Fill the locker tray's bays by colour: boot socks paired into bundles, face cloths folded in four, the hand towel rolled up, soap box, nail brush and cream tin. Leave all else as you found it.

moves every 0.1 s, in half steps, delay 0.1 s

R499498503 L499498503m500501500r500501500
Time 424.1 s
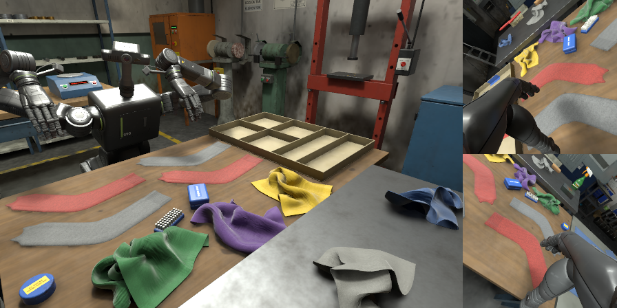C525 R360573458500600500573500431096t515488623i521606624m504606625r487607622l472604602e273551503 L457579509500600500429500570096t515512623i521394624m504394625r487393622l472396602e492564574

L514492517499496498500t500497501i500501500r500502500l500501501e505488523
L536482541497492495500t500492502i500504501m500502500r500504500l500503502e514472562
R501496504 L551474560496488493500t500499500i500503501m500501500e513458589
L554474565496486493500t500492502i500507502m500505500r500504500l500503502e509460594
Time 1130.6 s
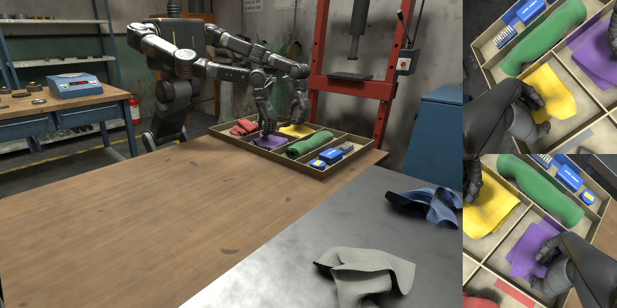C525 R539602536478590537568541440027t515526624i521568625m504568625r487569621l473571609e456534548 L577603567466591526447459574027t515474624i521432626m504432626r488431621l473429610e539534637

hold
R495504503 L493502504
R493510504 L493510507
R493514507 L491514508
R493514507 L492514505
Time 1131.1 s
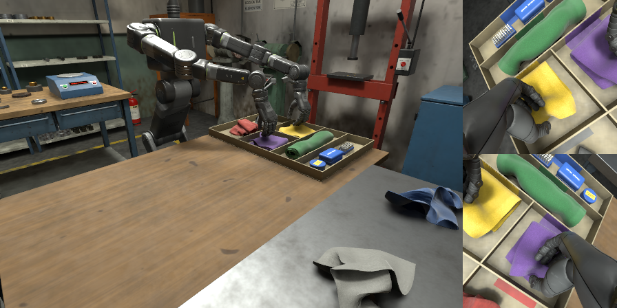C525 R539604536478590537568541440027t515526624i521568625m504568625r487569621l473571609e456535548 L576605567466591526447459574028t515474624i521432626m504432626r488431621l473429610e540535638

R493512507 L493512504
R492510505 L494512506
R492510505 L494510506
R493512504 L492510505
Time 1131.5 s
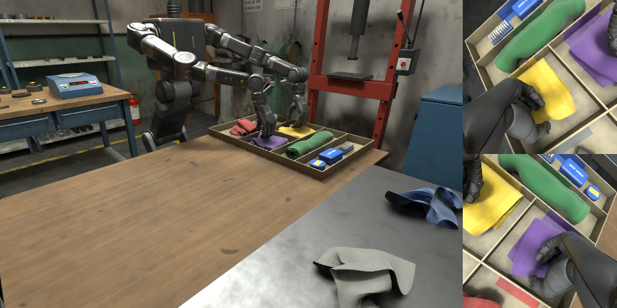C525 R538607537478590537568541440027t515526624i521568625m504568625r487569621l473571609e455537548 L575608568467591526447459574028t515474624i521432626m504432626r488431621l473429610e539536639

R492512503 L492510505
R491512504 L494512506
R492510505 L494512506i501499499
R493510504 L492512505m500499499
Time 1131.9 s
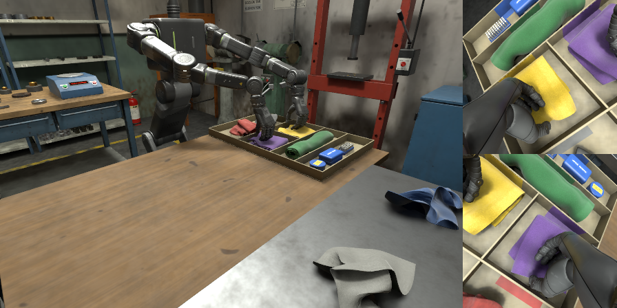C525 R537610538478590537568541440027t515526624i521568625m504568625r487569621l473571609e454539548 L574611569467591526447459574027t515474624i521432626m504432626r488432621l473429610e539538640

L493508504r499498501
R497502502
hold
Rm500501500 Li500499501
R497498502 L497500502m499499501
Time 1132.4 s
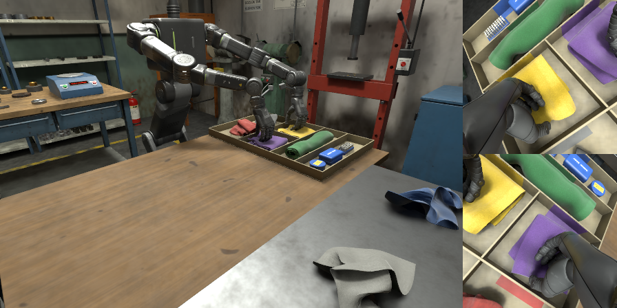C525 R537611538478590537568541440027t515526624i521568625m504568625r487569621l473571609e454540548 L574612569467591525447460574028t515475624i521432625m504432624r488432621l473429610e539539641

R497488502 L497490502r499497501
R496476501r500501501 L497476502e509486506
R496466501e494482483 L497468502m500499501e512482507
R497462502 L498464501r500499500
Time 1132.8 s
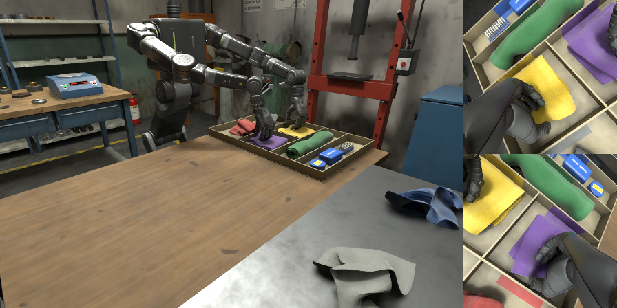C525 R537609538478590537568541440028t515526624i521568625m504569625r487569622l473571609e453539547 L574610569467591526447459574029t515475624i521431626m503431625r487430622l473429610e540538641

R494460499r500499500 L497460502r501501500
R489460498499500498500t500497500i500503500m500503500r500502499l500503500 L494456506t500503500i500498500m500498500r501499499l500497500
R481452496495496496500t500492500i500508500m500507500r500507499l500508500 L492450513496502493500t500508500i500493500m500493500r501494499l500492500
R473446496490492495500t500497500i500503500m500502500r500503500l500503500 L488446518492502488500t500502500i500499500m500499500r500499500l500498500
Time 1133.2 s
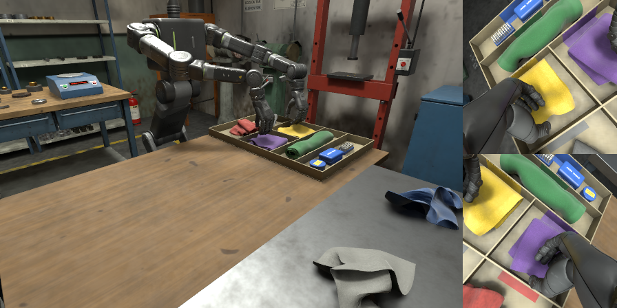C525 R536603538478590537568541440028t515526624i521568625m504569625r487569622l473571609e450536543 L574604570467591526447459574029t515475624i521431626m504431626r487430622l473429610e543534645

R467440493486490493500t500494500i500506500m500505500r500506500l500506500 L486442523491504487500t500506500i500495500m500495500r500495500l500495500
R466438491486490493500t500498500i500502500m500502500r500502500l500502500 L486436523491504487500t500501500i500499500m500499500r500499500l500499500
R465438490487490492500t500492500i500507500m500508500r500507500l500507500 L488436525491504487500t500507500i500492500m500493500r500493500l500493500e520474553
R467436490487490492500t500498500i500501500m500502500r500501500l500501500 L488436525491504487500t500501500i500499500m500499500r500499500l500499499
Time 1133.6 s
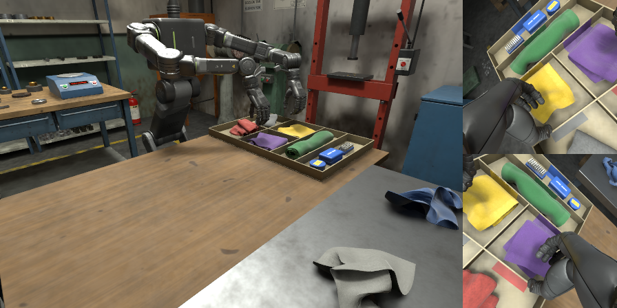C525 R530590536481595526574531441042t515519624i521576625m504575625r487576622l473578609e441532533 L572591574476595521445469578041t515481624i521425626m504425626r488425622l473423610e549531658

R467436490486490493500t500494500i500506500m500506500r500506500l500506500e462468467 L490436525492504488500t500506500i500494500m500494500r500494500l500494499
R467436493486492493500t500498500i500502500m500501500r500502500l500501500e464466471 L492436524492504488500t500501500i500499500m500499500r500499500l500499500
R466434491486492493500t500493500i500507500m500507500r500507500l500507500 L492434524491504487500t500507500i500493500m500493500r500493500l499493500
R467440493488490493500t500489500i500511500m500511500r500511500l500509498 L490440521491504487500t501511500i500490500m501490500r500490500l500493500
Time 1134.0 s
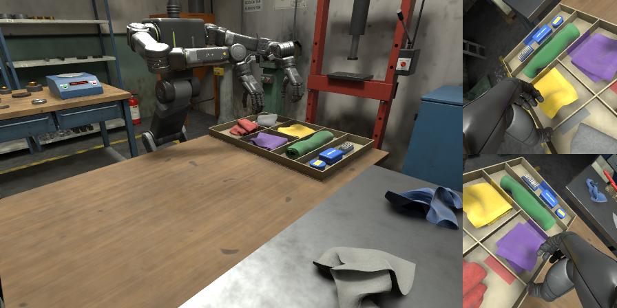C525 R525579534485598516579522443051t515514624i521580625m504580625r487580622l473583610e432526526 L571580578485598516445478581049t514485624i521421626m503421626r488421622l473418609e552526669

R479462497492494495500t500484500i500515500m500516500r500515500l500512496 L492462513t501516500i500485500m501485500r500485500l500489498
R490484499t501485500i500517500m500517500r500514500l500510496 Lt500517500i500483500m500483500r500486500l500488496
Rt501484498i500512499m500515500r500512500l499513494 L500496500t500517498i500487499m500483499r500483500l500488495
Rm500510500 L500498500i499493499l499490495
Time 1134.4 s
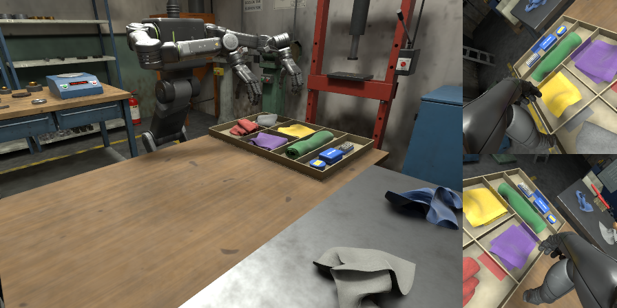C525 R520569533489599508582514445084t515498625i521597626m504597625r487596622l473593608e428523523 L570570581492599511445486583081t515501625i521404626m504405626r487406622l473406607e553523674

Rt500494499i500503499r500507500l499507496 Li500495498l499493496
hold
Lt500501500
Ll500498499
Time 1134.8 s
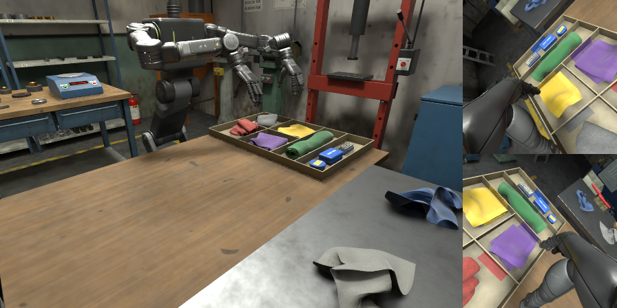C525 R520569533489599508582514445096t515488623i521602626m504606626r487605622l472602604e428523523 L571570581492599512445486583096t515512623i521399626m504394625r487394622l472398603e553523674

L497500499
hold
hold
hold
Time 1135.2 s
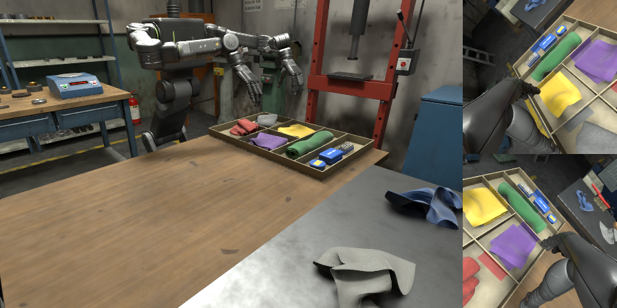C525 R520569533489599508582514445096t515488623i521605624m504606626r487607622l472602604e428523523 L570570581492599512445486583096t515512623i521398625m504394625r487394622l472396602e553523674

R504518499507504503500t500507501i500495501m500495500r500495500l500498501 L504518483497496499500t500495501i500502500m500505500r500504500l500503502
R512540500512508507500t500510501i500492501m500492500r500492500l500495502 L509540466493492500500t500493501i500505500m500508500r500507500l500506503
R516552499515510509500t500513501i500488501m500489500r500489500l500495503 L512554456491490501500t500488501i500508499m500513500r500511500l500509505
R519550500514512507500t500507500i500494499m500489500r500489500l500494503 L514552455491490501500m500512500r500511500l500508504
